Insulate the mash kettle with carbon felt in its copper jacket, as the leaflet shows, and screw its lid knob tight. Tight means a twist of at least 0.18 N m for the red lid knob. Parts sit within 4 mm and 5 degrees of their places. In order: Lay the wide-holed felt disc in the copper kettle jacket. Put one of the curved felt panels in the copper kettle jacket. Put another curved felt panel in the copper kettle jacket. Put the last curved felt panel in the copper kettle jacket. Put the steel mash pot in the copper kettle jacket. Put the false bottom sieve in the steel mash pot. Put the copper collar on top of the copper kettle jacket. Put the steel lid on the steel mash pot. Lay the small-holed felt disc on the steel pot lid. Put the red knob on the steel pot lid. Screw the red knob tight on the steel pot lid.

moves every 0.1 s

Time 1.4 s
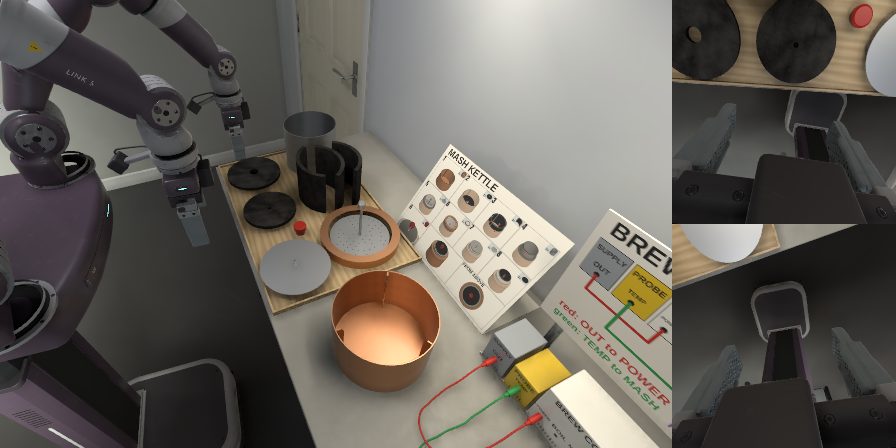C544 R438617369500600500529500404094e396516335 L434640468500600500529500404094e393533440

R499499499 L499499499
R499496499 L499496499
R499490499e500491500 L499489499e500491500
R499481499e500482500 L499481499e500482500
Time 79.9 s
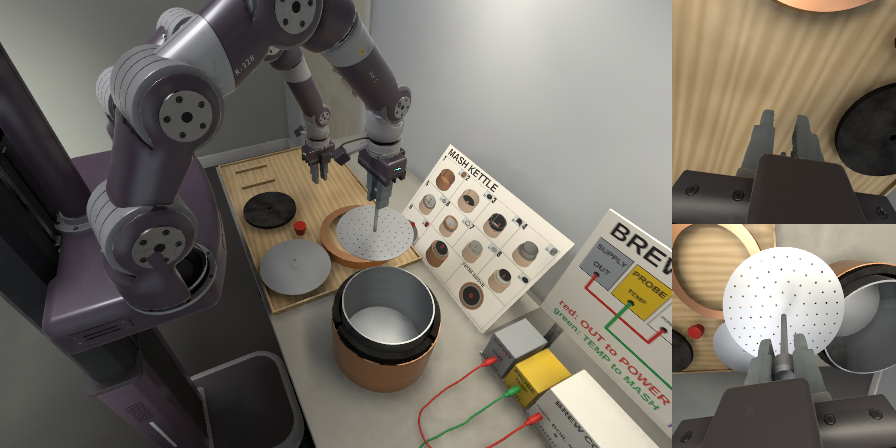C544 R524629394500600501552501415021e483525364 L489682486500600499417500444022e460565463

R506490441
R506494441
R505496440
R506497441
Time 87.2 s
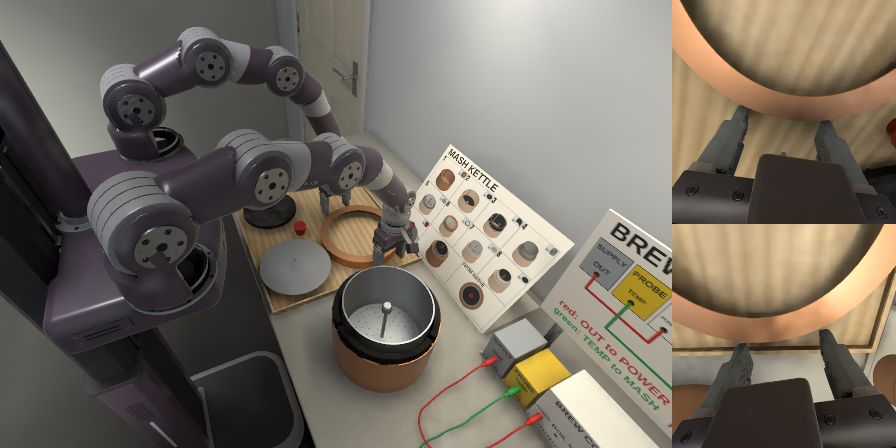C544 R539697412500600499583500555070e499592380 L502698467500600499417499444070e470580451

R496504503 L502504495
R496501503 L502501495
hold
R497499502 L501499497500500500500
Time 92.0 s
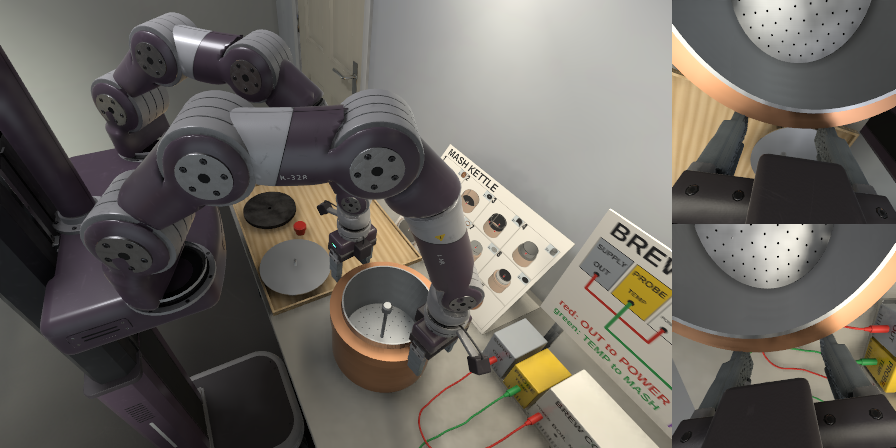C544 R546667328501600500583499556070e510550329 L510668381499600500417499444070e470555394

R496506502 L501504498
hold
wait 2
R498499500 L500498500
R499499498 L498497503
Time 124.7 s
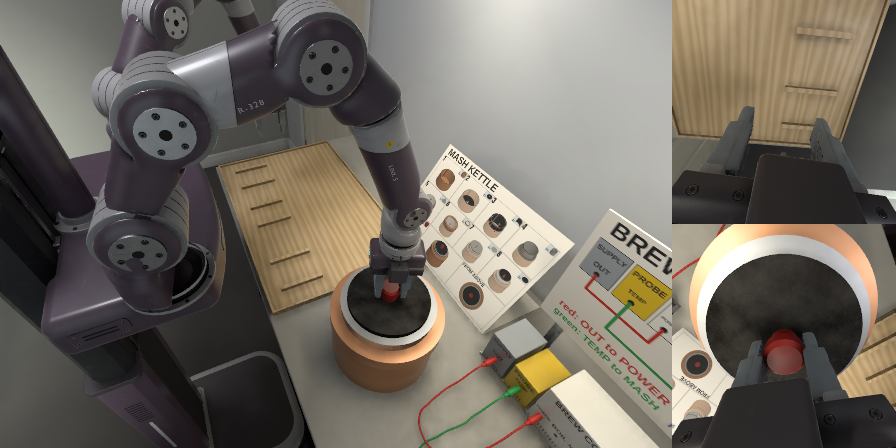C544 R528651354500600500401500514038e495533345 L451649505500600500405500468060e433533472

R499500499500557500500
R499500499500556500500
R499500499500553499515
R499500499500532500510
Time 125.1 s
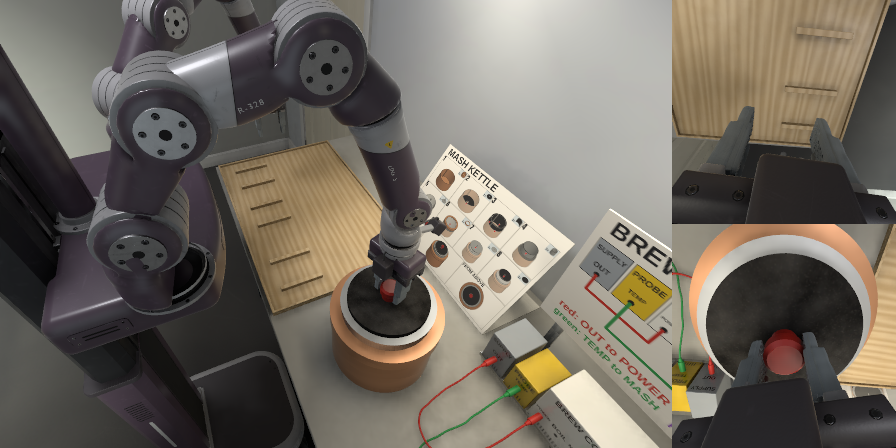C544 R528651354500600500435500576038e495533345 L451649505500600500405500468060e433533472

R499499499500506500500
R500498499500479500500
R499499498500458500500
R499499498500447500500
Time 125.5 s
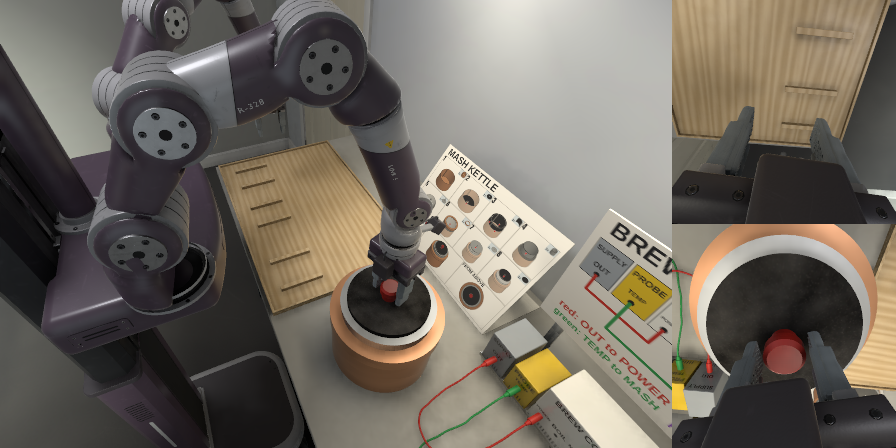C544 R528651354500600500426500567048e495533345 L451649505500600500405500468060e433533472

R499499499500444500500
R500499499500443500500
R500500499500443500500
R499500499501443500500
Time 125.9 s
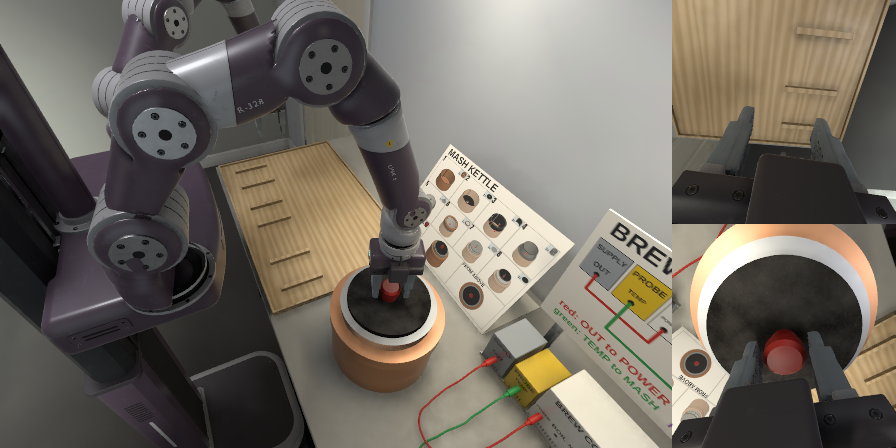C544 R528651354500600499400500491048e495533345 L451649505500600500405500468060e433533472

R499500499501444500500
R499499499500444500500
R499499499500444500500
R499499499500444500500
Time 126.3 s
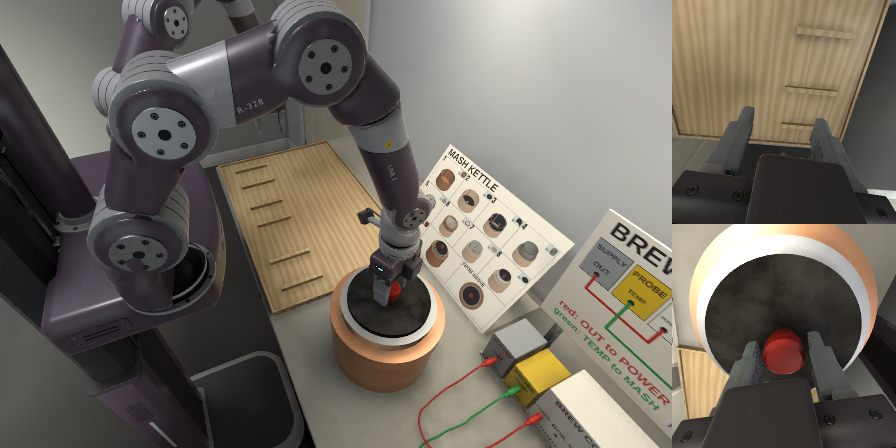C544 R528651354500600500439500421048e495533345 L451649504500600500405500468060e433533472

R500499499500444500500
R500499499500443500500
R499500499500443500500
R499500498500444500500
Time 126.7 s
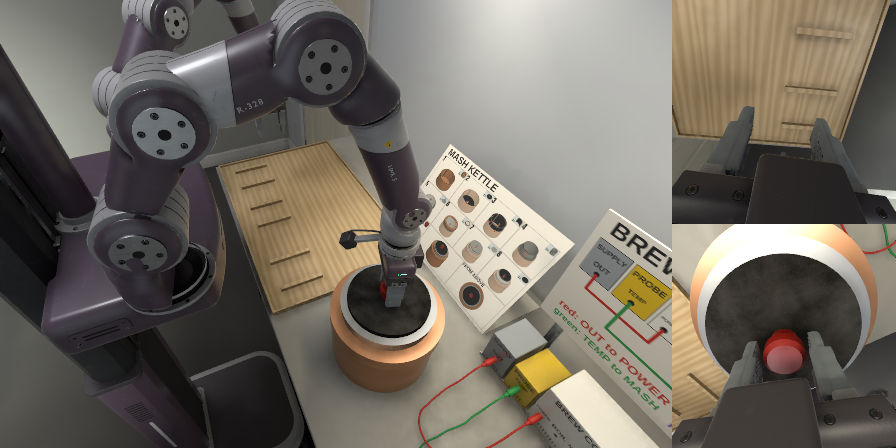C544 R528651354500600500517500401048e495533345 L451649505500600500405500468060e433533472

R499499499500444500500
R499499499500443500500
R499499499500443500500
R500500499500443500500
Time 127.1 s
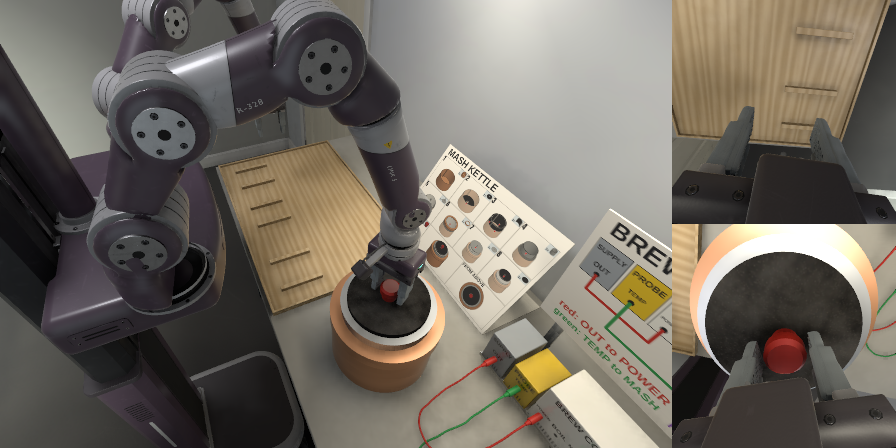C544 R528651354500600500584500445048e495533345 L451649505500600500405500468060e433533472

R500500499500444500500
R499499499500444500500
R499499499500444499500
R499499499500444499500
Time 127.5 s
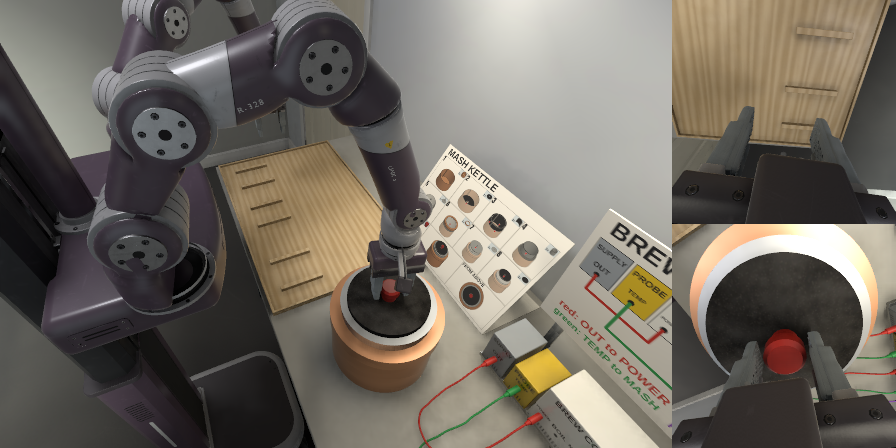C544 R528651354500600500597500524048e495533345 L451649505500600500405500468060e433533472

R499499499500443500500
R500499499500443500500
R500500498500444500500
R500500498500444500500
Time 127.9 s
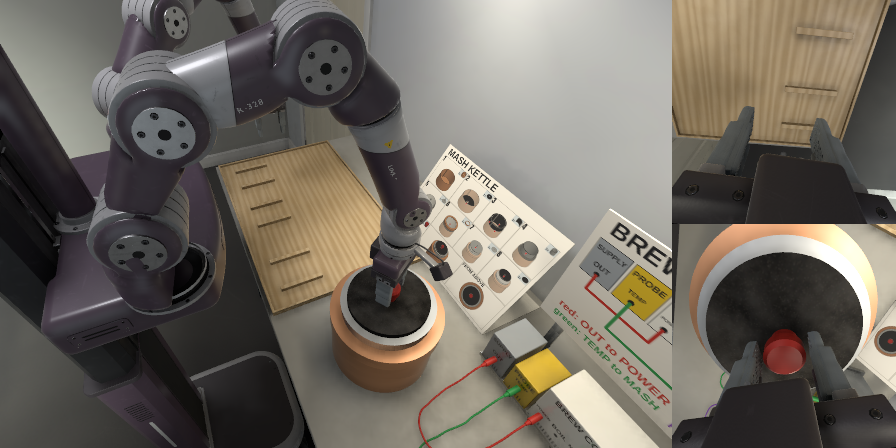C544 R528651354500600500548500588048e495533345 L451649505500600500405500468060e433533472

R499499499500447500500
R499499499500466500500
hold
hold
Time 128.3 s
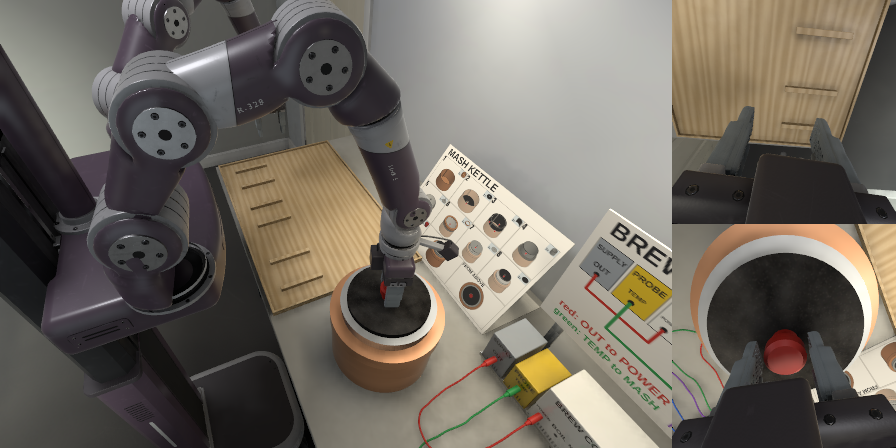C544 R528651354500600499499501600048e495533345 L451649505500600500405500468060e433533472

hold
R499499499501502500486
R499499499501506500500
R499500499500524500493
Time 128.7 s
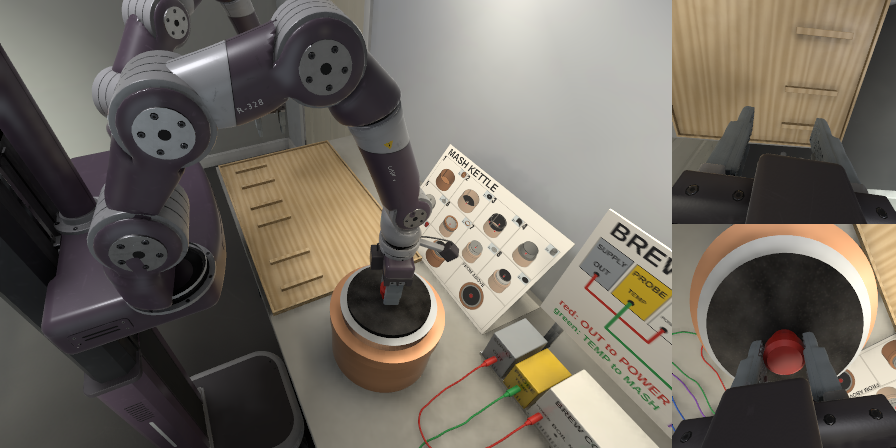C544 R528651354500600500503500600039e495533345 L451649505500600500405500468060e433533472

R499500499500542500500
R499500499500553499500
R500501499500556500500
R500501499500556500500
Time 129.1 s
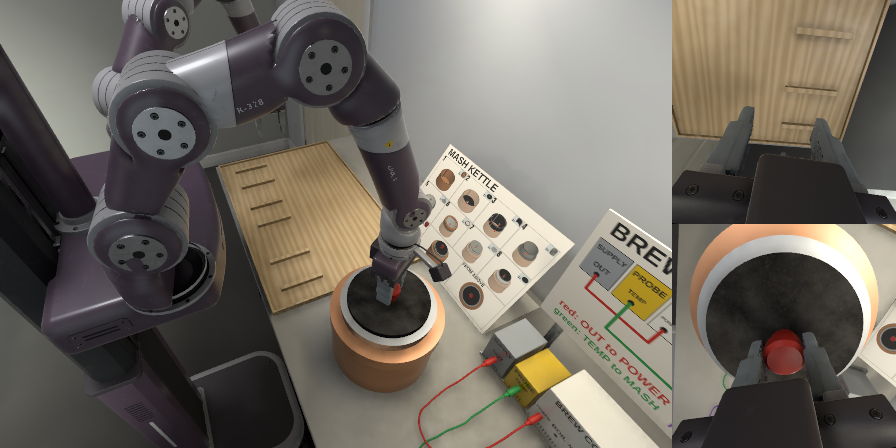C544 R528651354500600500558500581039e495533345 L451649505500600500405500468060e433533472

R499501499500556500500
R499501499500557500500
R499501499500556500500
R499501499500556500500
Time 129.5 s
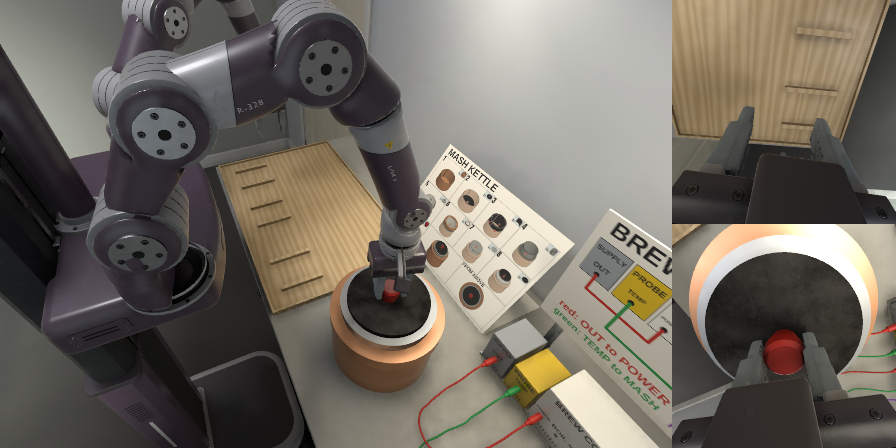C544 R528651354500600500600500502039e495533345 L451649505500600500405500468060e433533472

R499501499500557500500
R499501499500557500500
R499501499500557500500
R499501499500557500500
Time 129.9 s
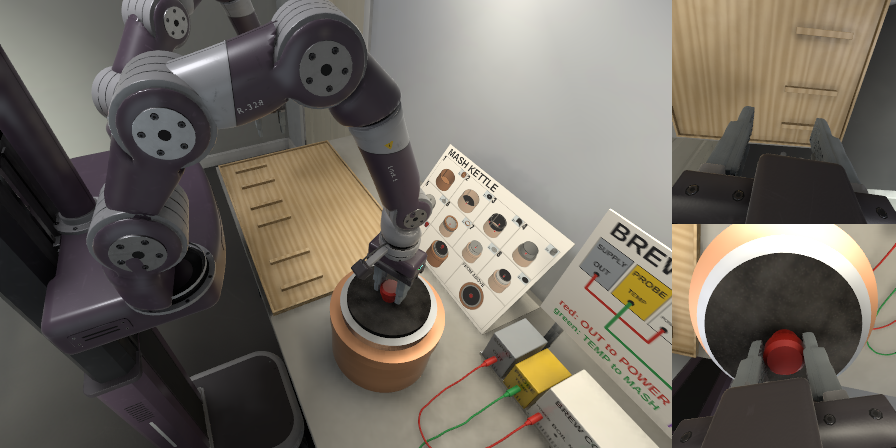C544 R528651354500600500569500428039e495533345 L451649504500600500405500468060e433533472

R499501499500556500500
R499501499500556500500
R499501499500556500500
R499501499500557500500
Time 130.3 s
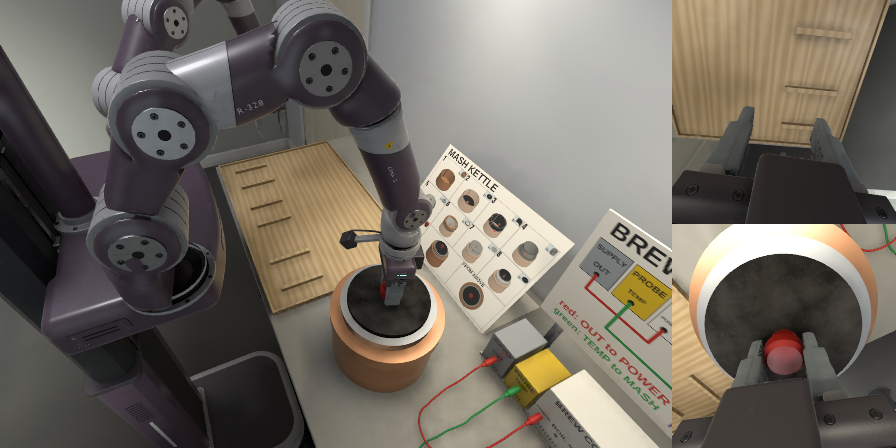C544 R528651354500600500505500400039e495533345 L451649504500600500405500468060e433533472

R499501499500557500500
R499501499500557500500
R499501499500556500500
R499501499500556500500
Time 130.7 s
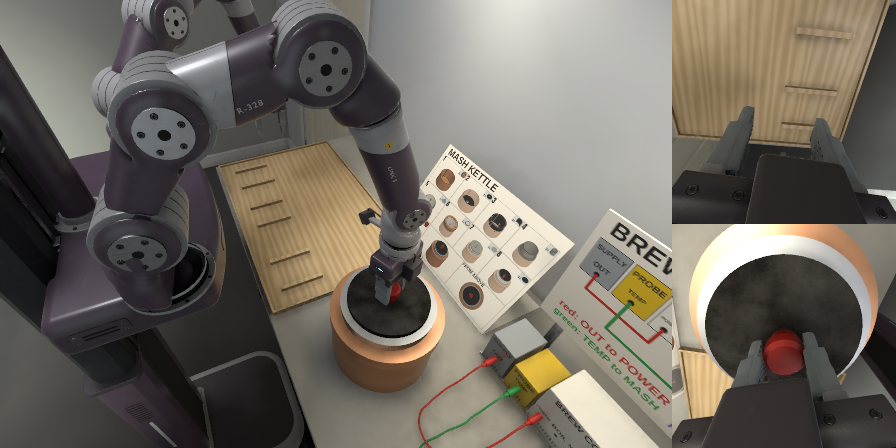C544 R528651354500600500423500437039e495533345 L451649504500600500405500468060e433533472

R499501499500557500500
R499501499500557500500
R499501499500556500500
R499501499500556500500
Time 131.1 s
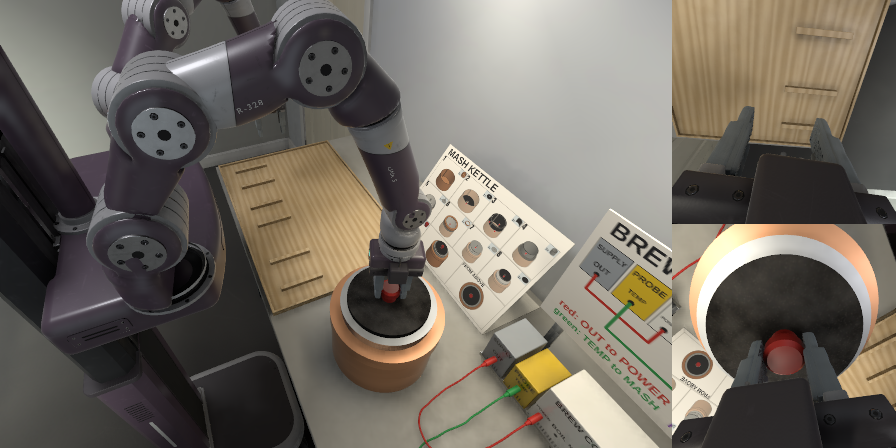C544 R528651354500600500401500514039e495533345 L451649505500600500405500468060e433533472

R499501499500557500500
R499501499500557500500
R499501499500553500514
R499500499500532500510
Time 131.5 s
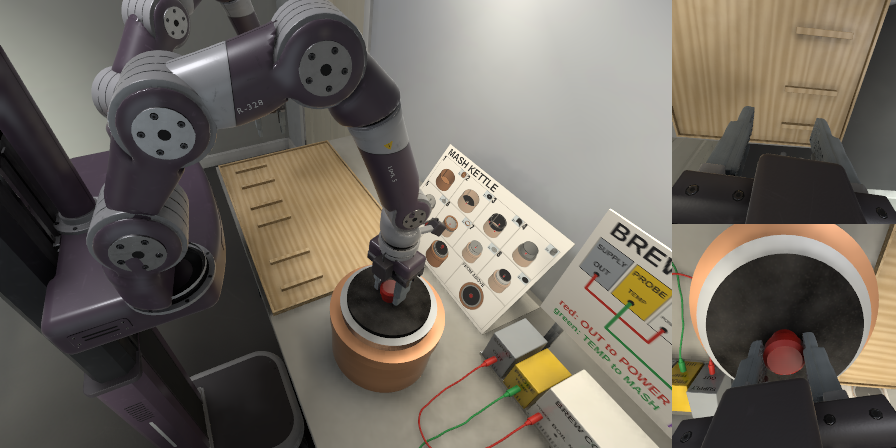C544 R528651354500600500435500576039e495533345 L451649505500600500405500468060e433533472

R500499499500506500500
R500499499500478500500
R500499499500458500500
R499499499500448500500
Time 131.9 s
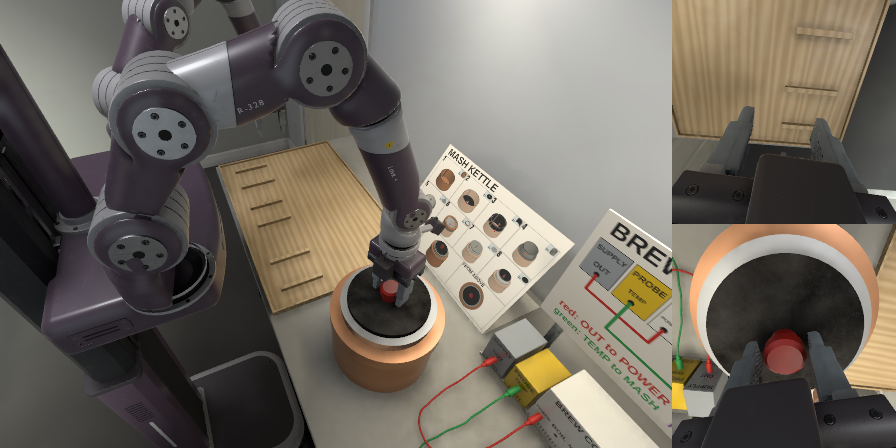C544 R528651354500600500426500567049e495533345 L451649505500600500405500468060e433533472

R499499499500444500500
R499500499500443500500
R499500499500444500500
R499500499500444500500
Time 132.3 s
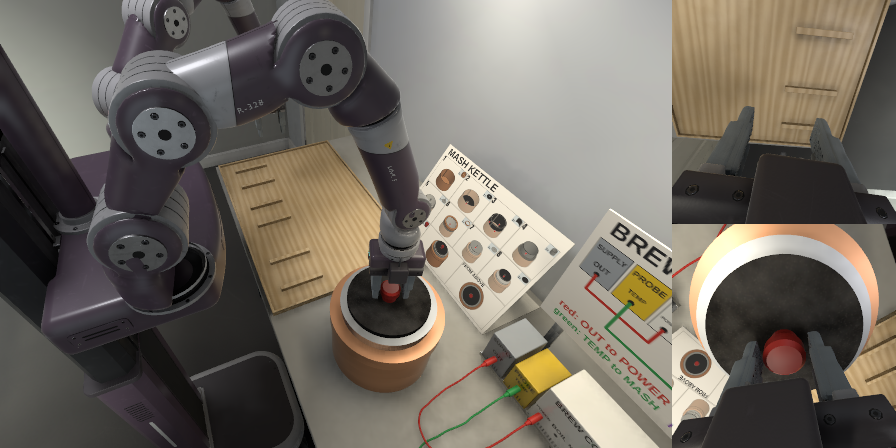C544 R528652354500600500400500492049e495533345 L451649505500600500405500468060e433533472

R499499499500443500500
R499499499500443501500
R500499499500443501500
R500500499500444500500
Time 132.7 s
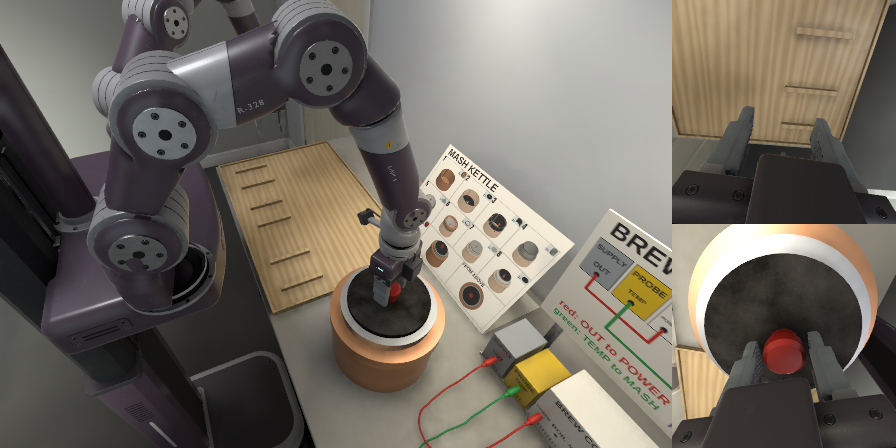C544 R528651354500600500431500427049e495533345 L451649505500600500405500468060e433533472

R499499499500444500500
R499499499500444500500
R499499499500443500500
R499500499500444500500
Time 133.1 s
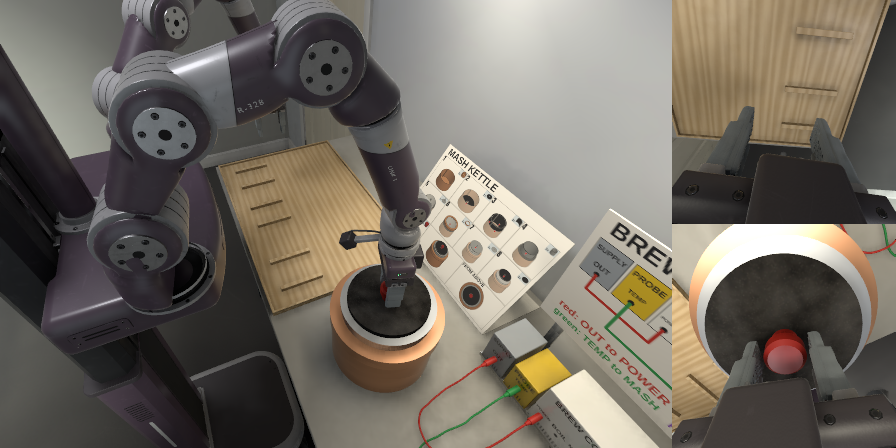C544 R528651354500600500506500400049e495533345 L451649505500600500405500468060e433533472

R499500499500444500500
R499499498500444500500
R499499498500443500500
R499499499500443500500
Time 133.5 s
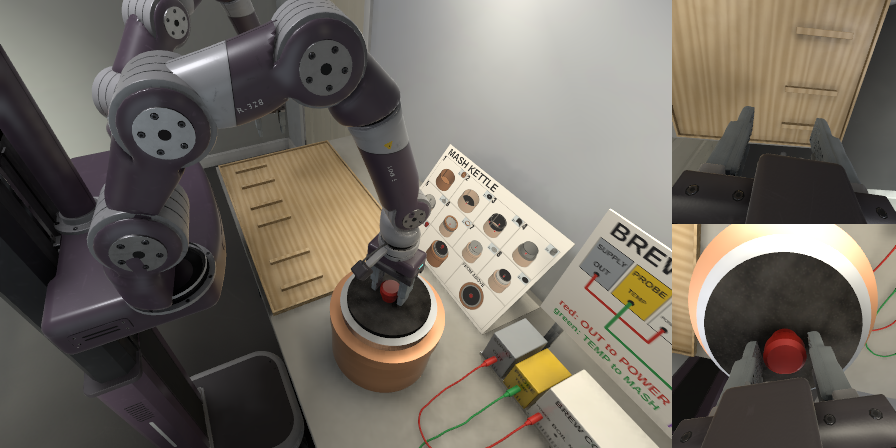C544 R528651354500600500584500445049e495533345 L451649505500600500405500468060e433533472

R500500499500444500500
R500500499500444500500
R499499499500444500500
R499499499500443500500
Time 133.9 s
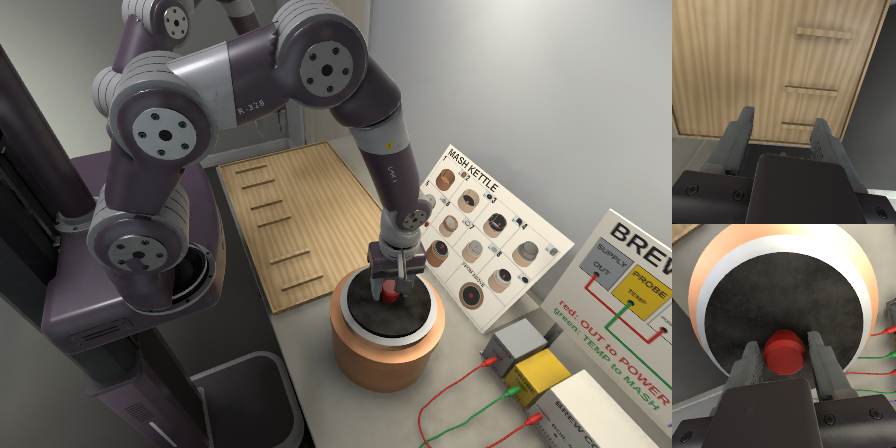C544 R528652354500600500599500514049e495533345 L451649505500600500405500468060e433533472

R499499499500443500500
R500500499500444500500
R500499499500444500500
R499499499500443500500
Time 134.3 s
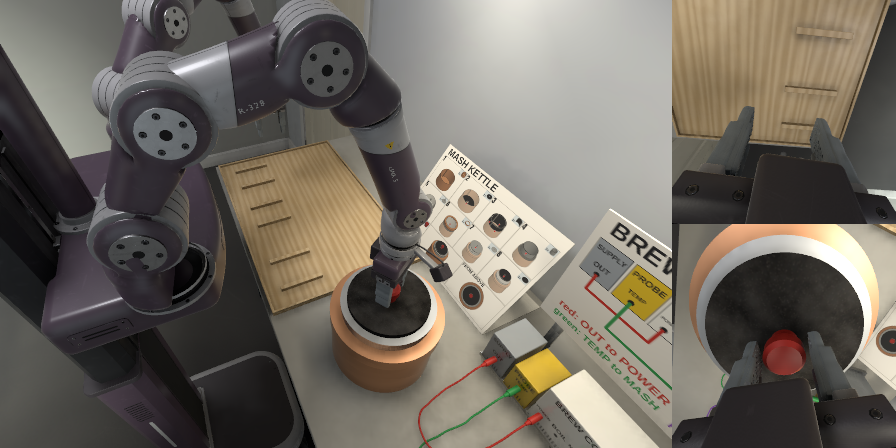C544 R528652354500600500548501588049e495533345 L451649505500600500405500468060e433533472

R499499499500447500500
R499500499501467500500
R499499499501487500500
hold
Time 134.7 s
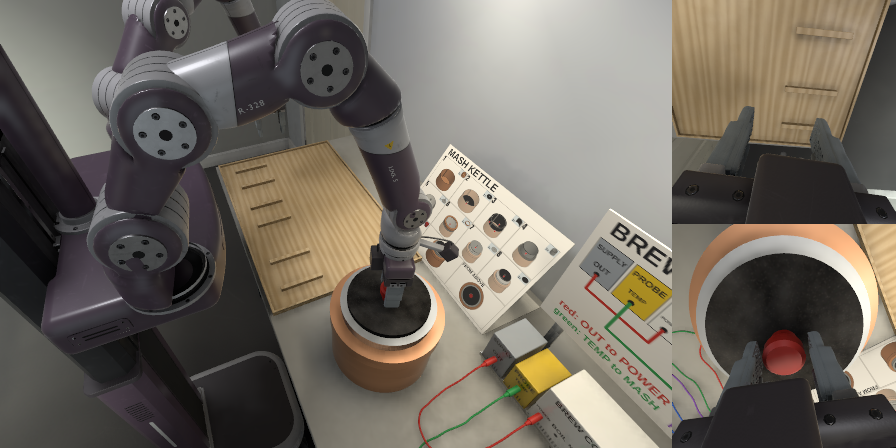C544 R528651354500600500499500600049e495533345 L451649505500600500405500468060e433533472

hold
hold
hold
R499500499
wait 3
R499499499500502499486
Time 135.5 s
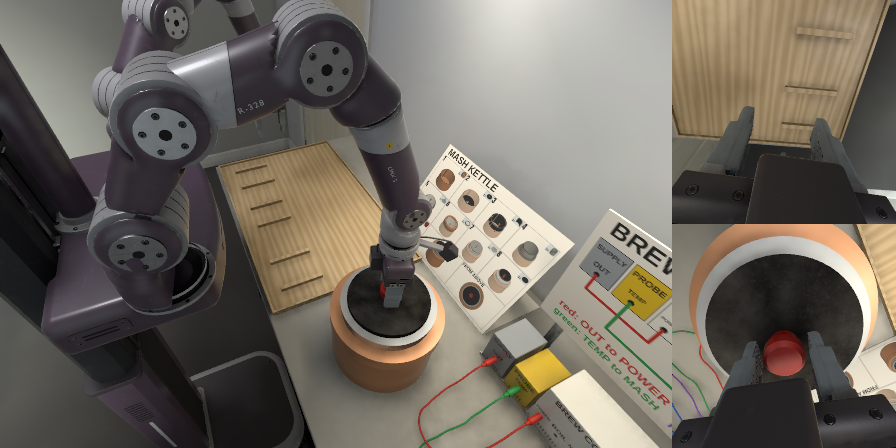C544 R528652354500600500499500600049e495533345 L451649505500600500405500468060e433533472

R499499499500506499500
R499500499500523500500
R499500499500542500493
R499500499500553500500
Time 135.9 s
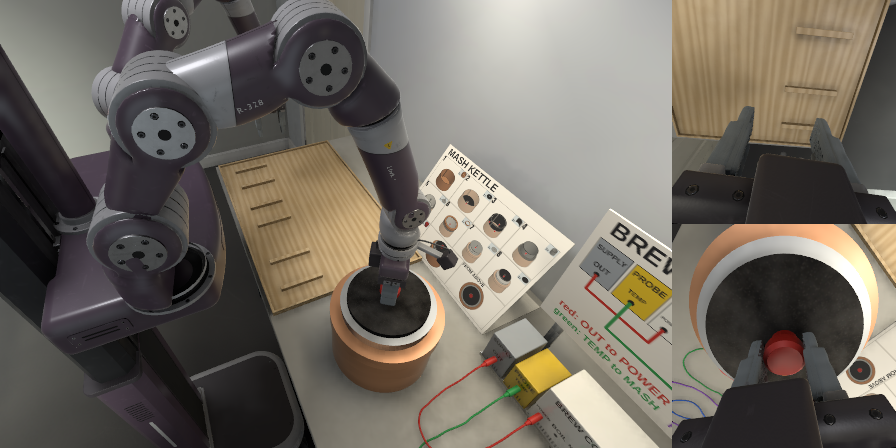C544 R528652354500600500531500595038e495533345 L451649505500600500405500468060e433533472

R499501499500556500500
R499501499500556500500
R499501499500556500500
R499501499500556500500
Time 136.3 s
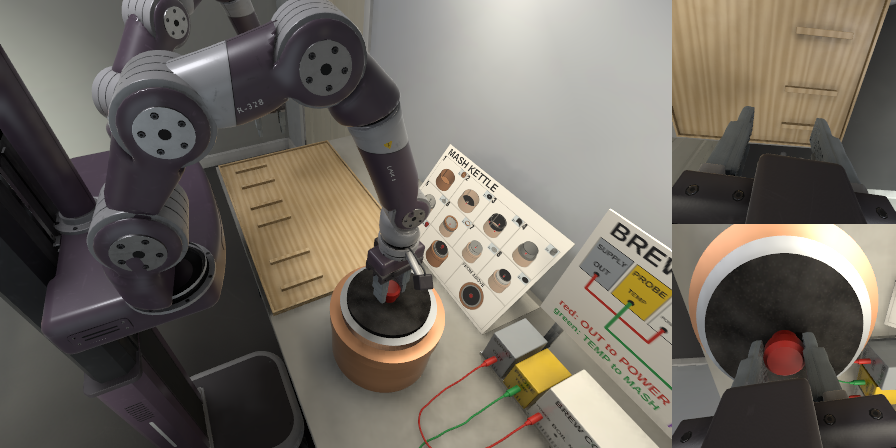C544 R528652354500600500586500551038e495533345 L451649505500600500405500468060e433533472

R499501499500557500500
R499501498500557500500
R499501498500556500500
R499500498500556500500
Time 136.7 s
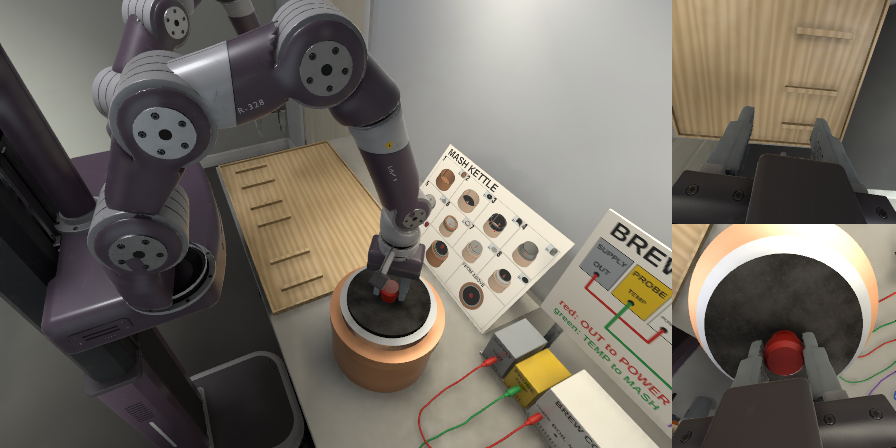C544 R528652354500600499592500462038e495533345 L451649505500600500405500468060e433533472

R499500499500556500500
R499500499500557500500
R499500499500557500500
R499500499500556499500
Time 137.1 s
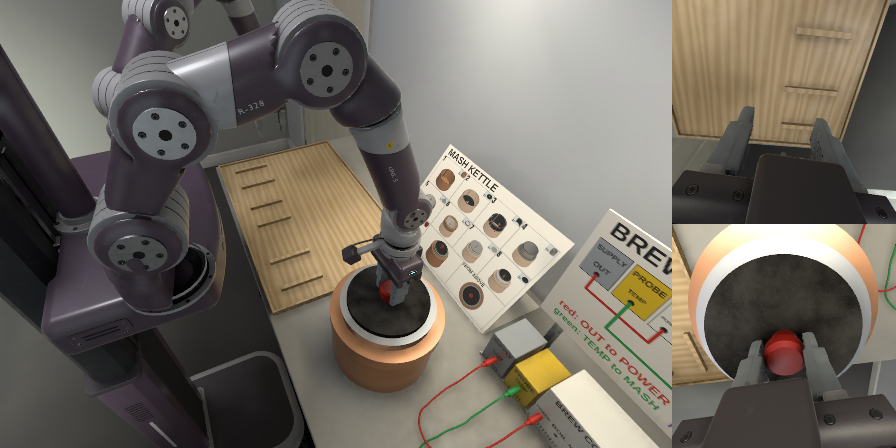C544 R528652354500600500534500406038e495534345 L451649504500600500405500468060e433533472

R499500499500556499500
R499500499500557500500
R499500499500557500500
R499500499500556500500
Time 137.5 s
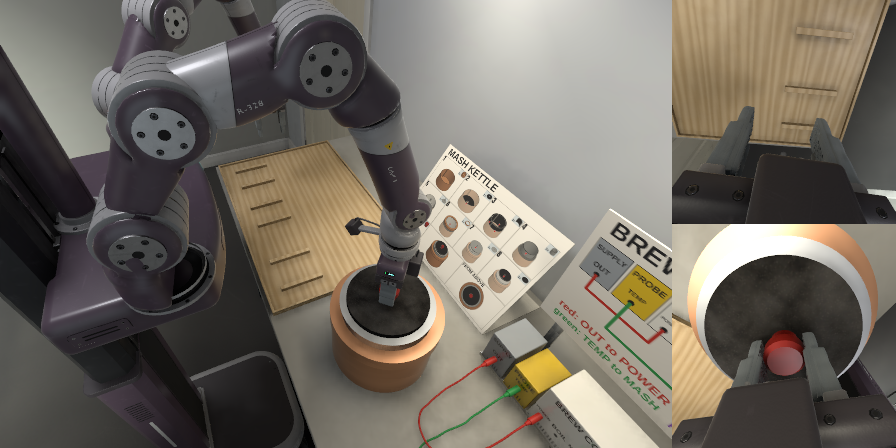C544 R528652354500600500464500407038e495534345 L451649504500600500405500468060e433533472

R499500499500557500500
R499500499500557500500
R499501500500557500500
R500500500500556500500
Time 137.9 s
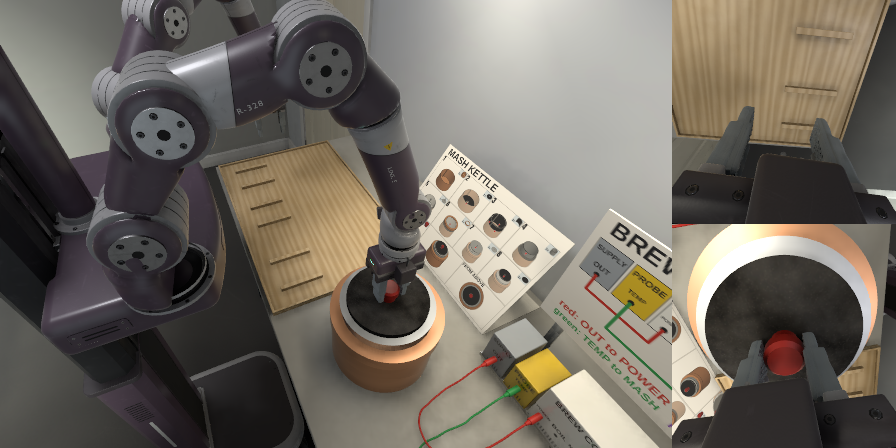C544 R528652354500600500404500473038e495534345 L451649504500600500405500468060e433533472

R500500500500557500500
R500501500500557500500
R499501499500556500500
R499501499500556500500
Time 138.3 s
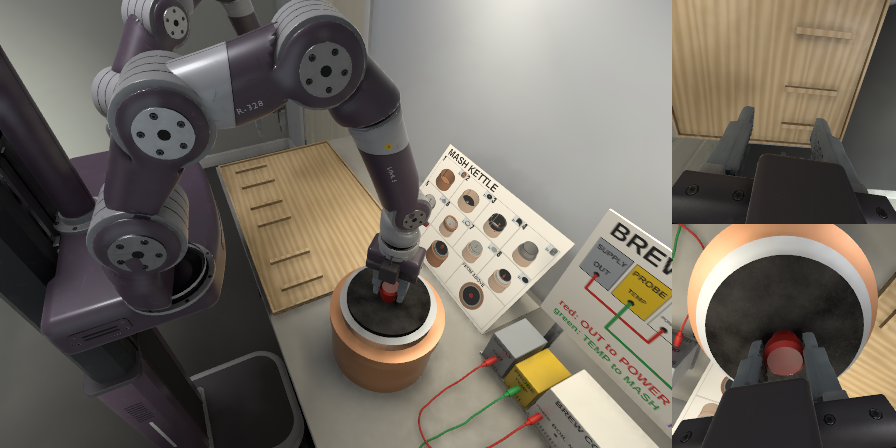C544 R528652354500600500415500553038e495534345 L451649505500600500405500468060e433533472

R499501499500552500514
R500500499500532500510
R500499499500507500500
R499498499500479500500
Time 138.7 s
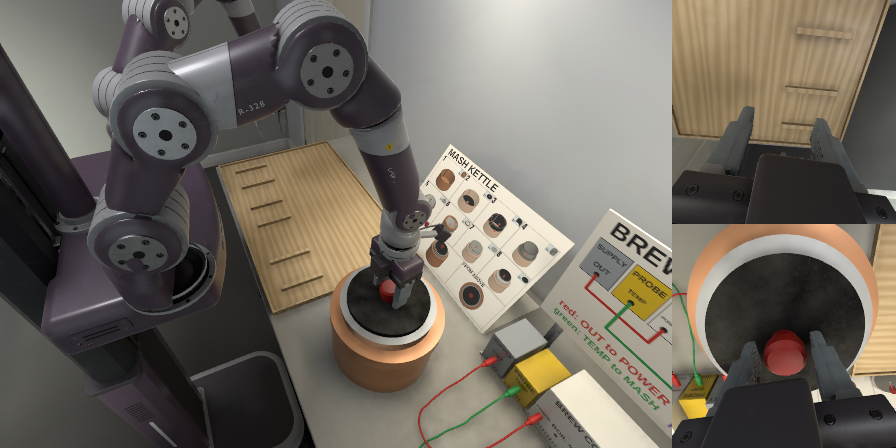C544 R528652354500600500448500586052e495534345 L451649505500600500405500468060e433533472

R499498499500458500500
R499499499500447499506
R499499499500444500500
R499499499500444500500
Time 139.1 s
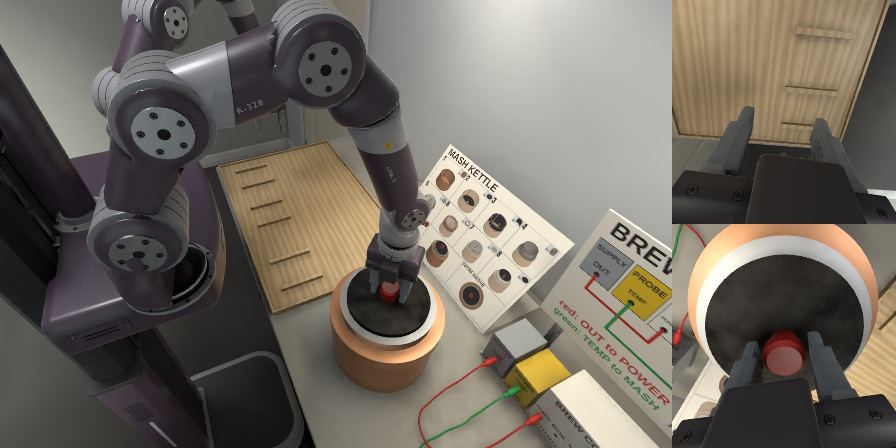C544 R528652354500600500405500532048e495533345 L451649505500600500405500468060e433533472

R500499499500444500500
R499500498500444500500
R499500499500443500500
R499499499500443500500
